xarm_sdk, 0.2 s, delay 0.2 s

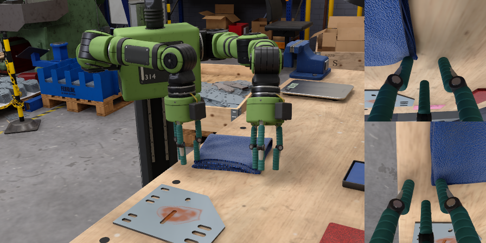R 615 -40 908, 13 0 -99, 8 100 1, 33. L 719 110 911, 36 -16 -92, 14 98 -12, 39. Camera 1522 -245 1342, -92 20 -35, 23 97 -5
right.set_servo_cartesian([615.2, -40.1, 907.9, 179.4, 7.7, 175.2])
right.set_gripper_position(273)
left.set_servo_cartesian([719.4, 109.7, 910.6, -172.6, 22.1, 174.5])
left.set_gripper_position(321)

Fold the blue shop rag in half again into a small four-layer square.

right.set_servo_cartesian([614.2, -39.1, 920.4, 179.5, 7.6, 175.2])
left.set_servo_cartesian([719.1, 111.1, 923.3, -172.8, 22.0, 174.4])
left.set_gripper_position(323)
